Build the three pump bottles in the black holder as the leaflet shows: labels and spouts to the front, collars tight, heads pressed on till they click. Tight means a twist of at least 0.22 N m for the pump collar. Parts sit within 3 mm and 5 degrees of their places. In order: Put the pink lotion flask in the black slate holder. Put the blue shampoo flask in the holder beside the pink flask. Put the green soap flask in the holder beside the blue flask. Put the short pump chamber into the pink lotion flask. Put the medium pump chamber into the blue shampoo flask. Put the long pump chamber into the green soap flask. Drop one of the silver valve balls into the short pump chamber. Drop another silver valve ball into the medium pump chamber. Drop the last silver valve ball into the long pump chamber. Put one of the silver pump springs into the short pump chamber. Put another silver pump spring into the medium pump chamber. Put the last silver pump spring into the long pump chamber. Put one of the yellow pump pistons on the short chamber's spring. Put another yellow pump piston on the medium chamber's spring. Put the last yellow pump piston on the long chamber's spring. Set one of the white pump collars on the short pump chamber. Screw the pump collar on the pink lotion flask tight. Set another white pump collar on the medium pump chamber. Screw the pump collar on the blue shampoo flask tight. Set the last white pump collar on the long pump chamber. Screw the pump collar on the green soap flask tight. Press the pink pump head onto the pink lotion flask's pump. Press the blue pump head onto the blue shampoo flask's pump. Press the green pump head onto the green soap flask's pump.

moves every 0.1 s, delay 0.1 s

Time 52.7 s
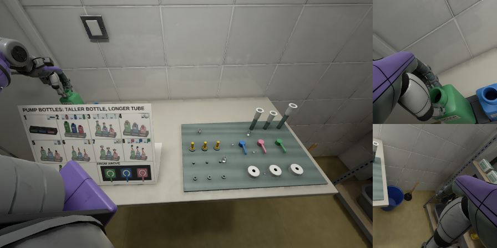C546 R636537242500600500560500580096t515488623i521606624m504606625r487607622e606530162 L377585378500600500524500403025t514474624i524434625m506434625r490457556e386542280 E537546

hold
hold
hold
hold
L501499500
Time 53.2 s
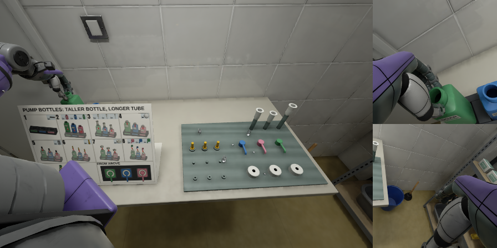C546 R636537242500600500561500580096t515488623i521606624m504606625r487607622e606530162 L376588378499600501524501403025t514474624i524434625m506434625r490457556e386542280 E537546

hold
L501500500
hold
hold
hold
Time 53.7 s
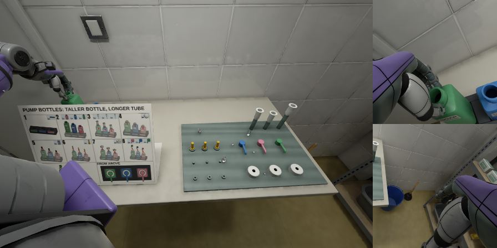C546 R636537242500600500561500580096t515488623i521606624m504606625r487607622e606530162 L377588378499600501524501403025t514474624i524434625m506434625r490457556e386542280 E537546

L500504501
L500509501500499500500
L500513500
L500514500
L499513500
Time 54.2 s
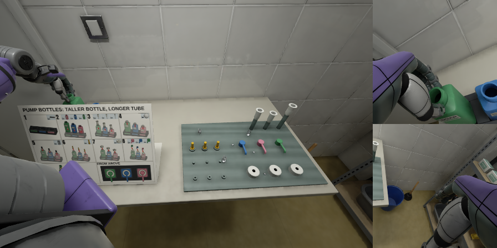C546 R636537242500600500561500580096t515488623i521606624m504606625r487607622e606530162 L377592378499600500525501403025t514474624i524434625m506434625r490457556e386542280 E537546

L500512500
L500511500
L500509500
L500505500
hold
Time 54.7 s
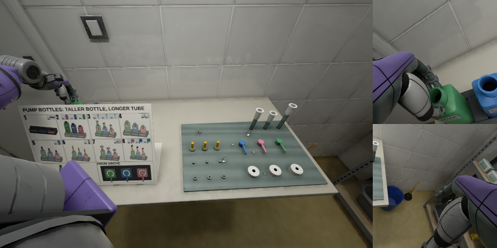C546 R636537242500600500561500580096t515488623i521606624m504606625r487607622e606530162 L376598378499600500525501403025t514474624i524434625m506434625r490457556e386543280 E537546

hold
Lt502485497i498508498m500507498
L500499500t501495499i499503499m500502499
L500498500t500501500i500499500m500499500
L500496499t500501500m500499500
L500492499t500501500i500498500m500498500
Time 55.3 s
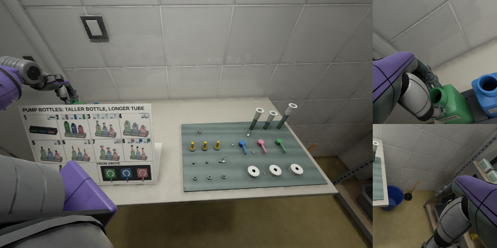C546 R636537242500600500561500580096t515488623i521606624m504606625r487607622e606530162 L377598378499600501525501403027t515476625i524433625m506433625r490457556e386543280 E537546

L500489500t500502500i500498500m500498500
Lt500505500i500494500m500494500r500501502
L500498500t500509500i500490500m500490500r500501505
L500500500r500503506
Lr500502506
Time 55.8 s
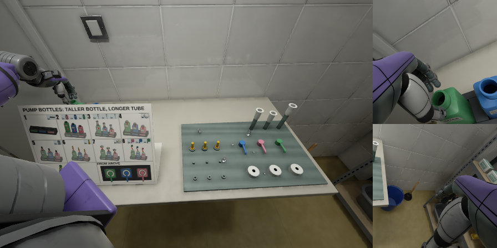C546 R636537242500600500561500580096t515488623i521606624m504606625r487607622e606530162 L377595378499600501525501403040t514481625i524426626m506426626r490458558e386542280 E537546

Lt501501500r500501505
hold
Lr500500502e499495501
Le498490501
Re500498499 Le499485501
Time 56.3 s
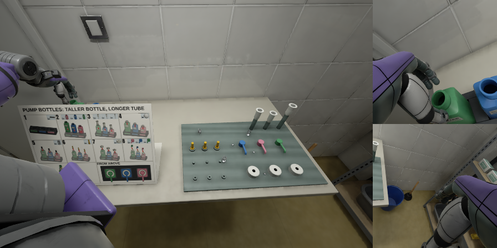C546 R636537242500600500561500580096t515488623i521606624m504606625r487607622e606530162 L377595378500600501525501403049t515485625i524422625m506421626r490460565e386541280 E537546

Le499482502
Le500482503
Le500485503
Le501486503
Le501486503
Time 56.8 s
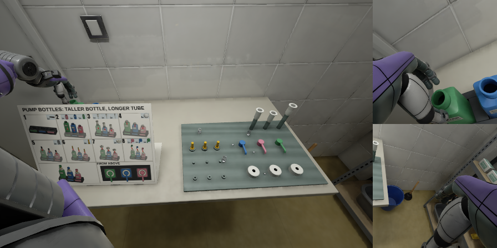C546 R636538242500600500560500580096t515488623i521606624m504606625r487607622e606530162 L377595378499600500525500403049t515485625i524422625m506421626r490460566e386533281 E537546

hold
hold
hold
hold
L500493500
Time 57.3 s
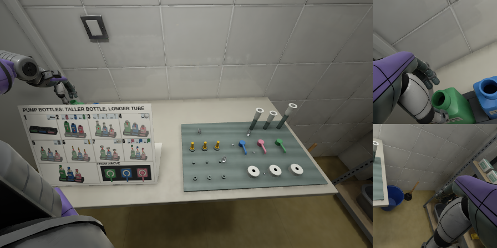C546 R636537242500600500561500580096t515488623i521606624m504606625r487607622e606530162 L377595378499600501525501403049t515485625i524422625m506421626r490460566e386530282 E537546

L500487500
L500486500
L500487500
L500492500
hold
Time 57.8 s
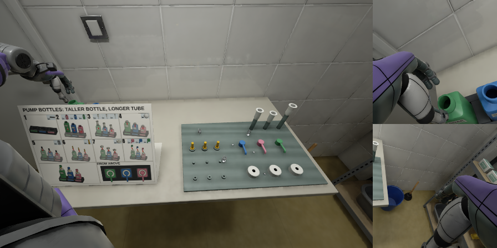C546 R636537242500600500561500580096t515488623i521606624m504606625r487607622e606530162 L377589378499600501525501403049t515485625i524422625m506421626r490460566e385529281 E537546

hold
B500499500
B503496500
B508491500
B514484500
B519477501
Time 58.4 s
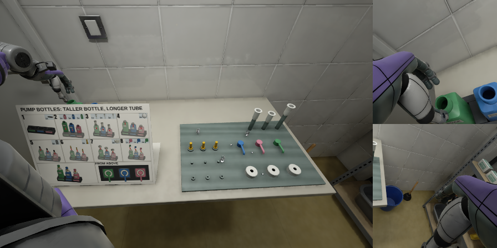C546 R636537242500600500561500580096t515488623i521606624m504606625r487607622e606530162 L377589378500600501525501403049t515485625i524422625m506421626r490460566e385529281 E537546

B523472501
B526468500
B527467500
B528467501
B527468501
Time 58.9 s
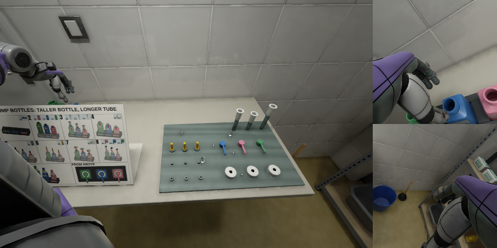C546 R636537242500600500561500580096t515488623i521606624m504606625r487607622e604530162 L377588378499600501525501403049t515485625i524422625m506421626r490460566e383529281 E537546

B525470500
B522473500
B518478501
B513485501
B507492500
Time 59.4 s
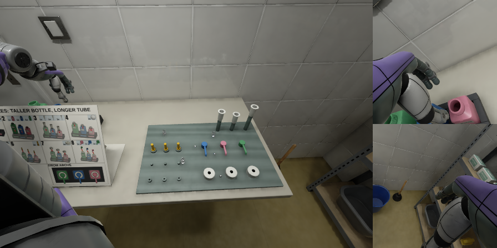C546 R635538242500600500560500580096t515488623i521606624m504606625r487607622e604530162 L376588378499600501525501403049t515485625i524422625m506421626r490460566e384528281 E537546

hold
hold
hold
hold
hold
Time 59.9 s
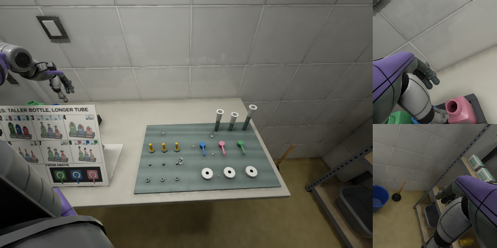C546 R636537242500600500561500580096t515488623i521606624m504606625r487607622e607530162 L377589378499600501525501403049t515485625i524422625m506421626r490460566e386529281 E537546

L517501499500501500500
L534501499500503500500t500499500i500501500m500501500
L545501499500505500500
L551502499500506500500
L553503498500508500500
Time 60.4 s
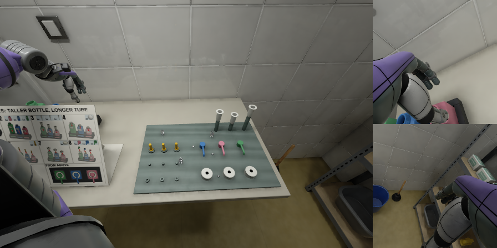C546 R636537242500600500561500580096t515488623i521606624m504606625r487607622e606530162 L389589378499600501521501402048t515485625i524422625m506422626r490460566e386527280 E537546

L553502498499509500500e503504509
L553501498499509499500
L553502498500509499500
L553503498500509500500
L553502499500509500500
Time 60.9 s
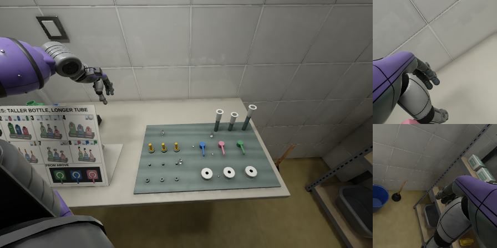C546 R636537242500600500561500580096t515488623i521606624m504606625r487607622e606530162 L421590377499600501504501400047t515485625i524422625m506422626r490460566e387528285 E537546

L553502499500509500500
L552502498500509500500
L552502498500509499500
L553502498499509499500
L554502498499509500500
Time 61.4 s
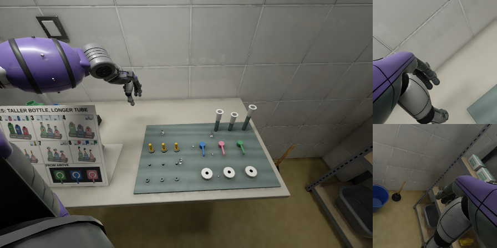C546 R636537242500600500561500580096t515488623i521606624m504606625r487607622e606530162 L447591376500600501488501401047t515485625i524422625m506422626r490460566e393530297 E537546

L552502499500509500500
L553502499500509500500
L553502498500509500500
L552502498500509500500
L553502498500509499500e530504525
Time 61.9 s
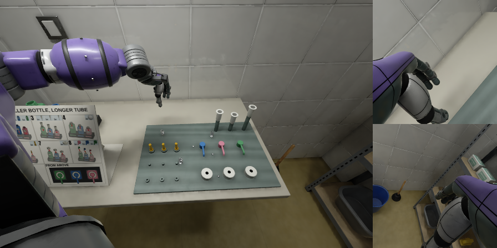C546 R636537242500600500561500580096t515488623i521606624m504606625r487607622e606530162 L476592375499600500472500404047t515485625i524422625m506422626r490460566e406534312 E537546

L552502499500509499500
L552501499501508500500
L553502498500509500500
L553502498500509500500
L553502498500509500500
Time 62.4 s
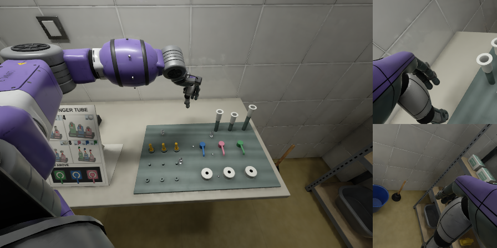C546 R636538242500600500561500580096t515488623i521606624m504606625r487607622e606530162 L508594374500600500454500411047t515485625i524422625m506422626r490460566e424537325 E537546

L553502498500509499500e543502515
L553501498501509499500
L552501498501508500500
L553502498500507500500
L551502499500505499500
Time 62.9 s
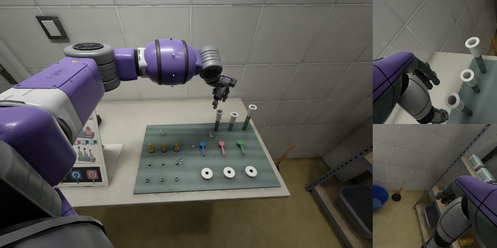C546 R636537242500600500561500580096t515488623i521606624m504606625r487607622e606530162 L537594373499600500440499420047t515485625i524422625m506422626r490460566e448539332 E537546

L544502499501503499500
L534502499501502500500e533500499
L518501499
hold
hold
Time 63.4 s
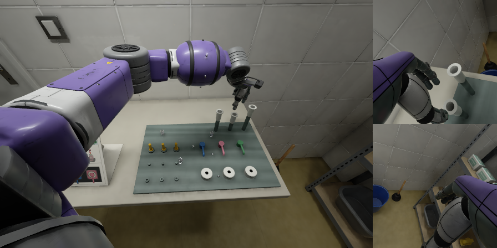C546 R636537242500600500561500580096t515488623i521606624m504606625r487607622e606530162 L555595372499600500437500422047t515484625i524422625m506422626r490460566e467540332 E537546

hold
hold
L501500500
L500506500
L499516500
L499524499499500499500
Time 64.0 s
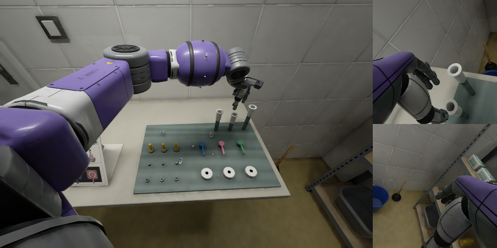C546 R636537242500600500561500580096t515488623i521606624m504606625r487607622e606530162 L555596372500600500437500422047t515484625i524422625m506422626r490460566e467540332 E537546

L500526499
L500524500
L500520500
L500515500t500495500i500505500m500505500
L500512500
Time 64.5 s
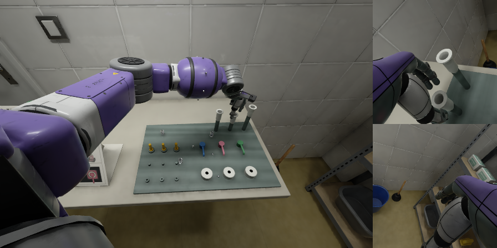C546 R636537242500600500561500580096t515488623i521606624m504606625r487607622e606530162 L555609372500600499437500422047t515484625i524422625m506422626r490460566e468547331 E537546

L500508500t500495500i500505500m500506500
L500504500t500496500i500505500m500506500
Lt500496500i500505500m500506500
Lt500495500i500505500m500506500
Lt500495500i500505500m500506500
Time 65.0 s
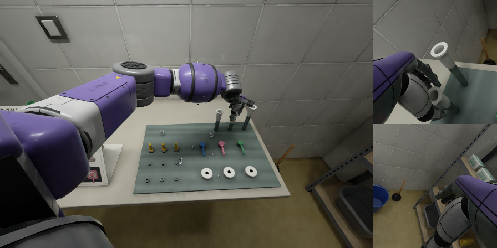C546 R636537242500600500561500580096t515488623i521606624m504606625r487607622e606530162 L555612372500600499437500422031t515478625i524431626m506431626r490460566e469549331 E537546

Lt500495500i500506500m500506500
Lt499495500i500506500m500506500
Lt499495500i500506500m500506500
Lt500500499i500506500m500501499
Lt500496499i500502500m500503499
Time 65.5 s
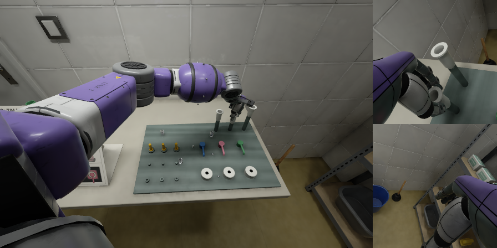C546 R636537242500600500561500580096t515488623i521606624m504606625r487607622e606530162 L555612372500600499437500422019t515472625i524438626m506438626r490460566e469549331 E537546

Lt501490498i499502499m500504498r500500498
Lt501492499i499501499r500500497
Lr500500497
Li499503499r500500497
Lr500499498
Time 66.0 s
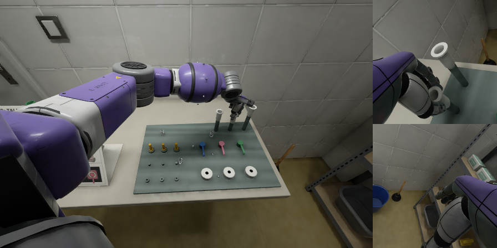C546 R636537242500600500561500580096t515488623i521606624m504606625r487607622e606530162 L555612372500600500437500422017t515471625i524439626m506439626r490460563e469549331 E537546

L499500500
hold
L499500500
hold
hold
L500491499e499492501
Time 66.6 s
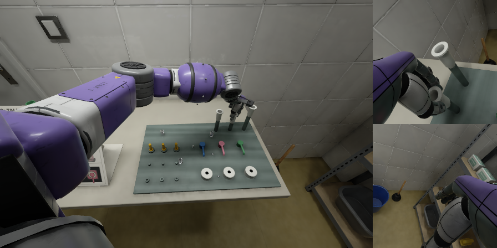C546 R636537242500600500561500580096t515488623i521606624m504606625r487607622e606530162 L555612372500600500437500422017t515471625i524439626m506439626r490459561e468549331 E537546

L500481500e498487503
L500473500
L500472499
L500473500
L500482500
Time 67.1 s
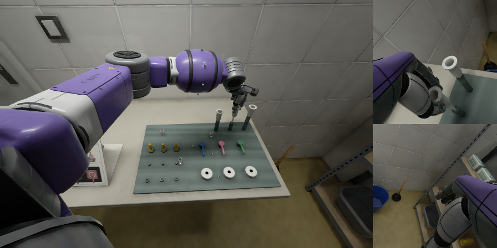C546 R636537242500600500561500580096t515488623i521606624m504606625r487607622e606530162 L555600372501600500437500422017t515471625i524439626m506439626r490459561e467543332 E537546

L500490500
Lt499494499i500503499r500500499
hold
hold
L494485500500499500500
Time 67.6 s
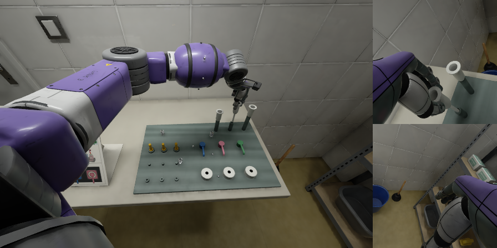C546 R636537242500600500561500580096t515488623i521606624m504606625r487607622e606530162 L554597372500600500437500422017t515471625i524440626m506439626r490459560e466541332 E537546

L486470501500497500500
L477461501501494500500e478480502
L469461501500493501500e474479501
L461465502500491501500e468483499
L455474502500489500500t501494498e463489497
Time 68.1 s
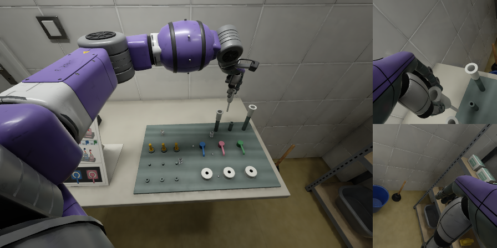C546 R636537242500600500560500580096t515488623i521606624m504606625r487607622e606530162 L543580373500600500444500417017t514471625i524440626m506439626r490459560e457534333 E537546

L452486502500488500500t501493498e462494495
L448494502500488501500i499503499r500500499e459497492
L447500501500488501500e459499489
L446501502500487501500
L447503502500487501500
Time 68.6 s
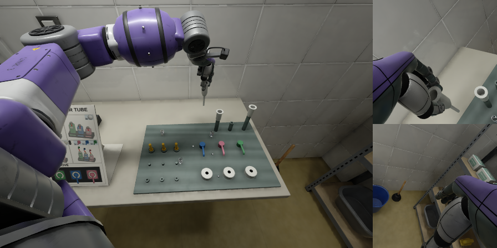C546 R636537242500600500560500580096t515488623i521606624m504606625r487607622e606530162 L516574374500600502465502407016t515471624i524440625m506439626r490459559e436531330 E537546

L447504502500487501500
L447503502500488500500
L448502502500488500500t501495499
L447502502500487501500
L448503502500488501500r500500501
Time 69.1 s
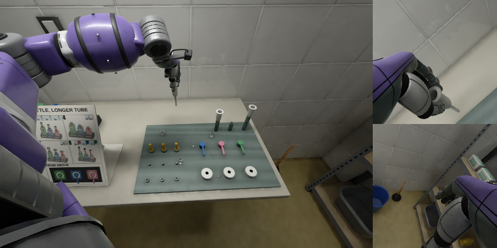C546 R636538242500600500560500580096t515488623i521606624m504606625r487607622e606530162 L486576375500600502488502401017t515471625i524440625m506439626r490459559e415532320 E537546

L448503502500488501500
L448502502500487501500
L446502502501487501500
L448502502501488501500
L449502501500488500500
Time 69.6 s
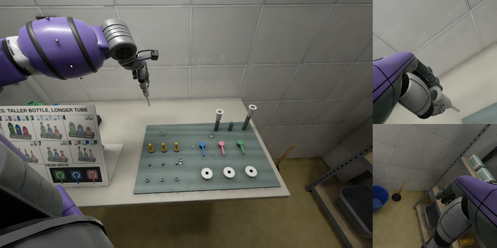C546 R636538242500600500560500580096t515488623i521606624m504606625r487607622e606530162 L460577376498600503510503401017t515471625i524440625m506439626r490459560e400531306 E537546

L448503502500487501500e482502478
L447503502500487501500
L448502502500487501500
L447502502500487501500
L447503502501487501500
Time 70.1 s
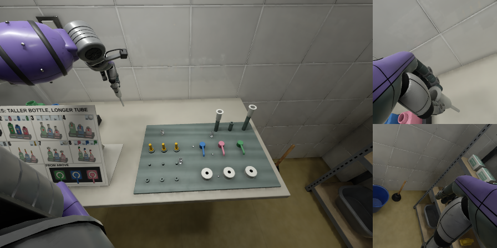C546 R636537242500600500561500580096t515488623i521606624m504606625r487607622e606530162 L428579377496600502536503407017t515471625i524440625m506439626r490459560e392531294 E537546

L448503502501488501500
L447502502500488501500e494502487
L449502502500488501500
L448503502500487501500
L448502502501487501500
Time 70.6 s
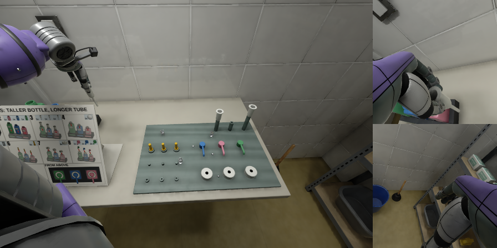C546 R635537242500600500561500580096t515488623i521606624m504606625r487607622e606530162 L402579378495600502554504416017t515471625i524440625m506439626r490459560e388530286 E537546

L450502502501488501500
L457502501500490501500t499494499
L467502501500492501500
L483501501t500493499r500500499
Lt500495499i500502499m500503499
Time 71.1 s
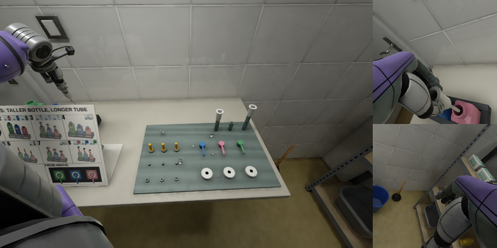C546 R635537242500600500561500580096t515488623i521606624m504606625r487607622e606530162 L376581378494600501571505430017t514471625i524440625m506439626r490459560e387530285 E537546

L500499500
L500499500501499500500t501495499r500500501
L500500500
L500500500500500500500
L500500500
